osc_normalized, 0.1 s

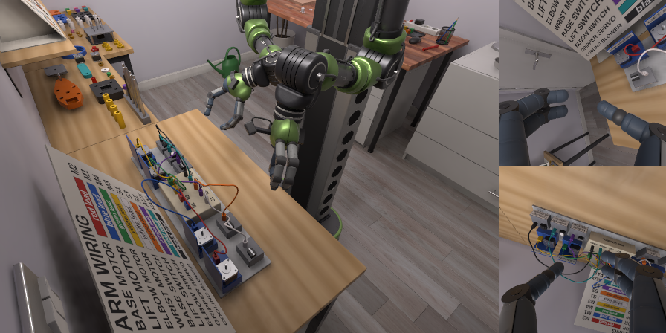R 358 -46 988, 67 -4 -75, -27 92 -29, 55, tips 0 -37 145, 12 35 147, -12 35 147. L 444 333 1067, 57 55 -61, -29 -56 -77, 37, tips 0 27 129, 12 -26 131, -12 -27 130. Base. Camera 721 608 1502, -43 -57 -70, -81 59 2

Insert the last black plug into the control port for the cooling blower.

done
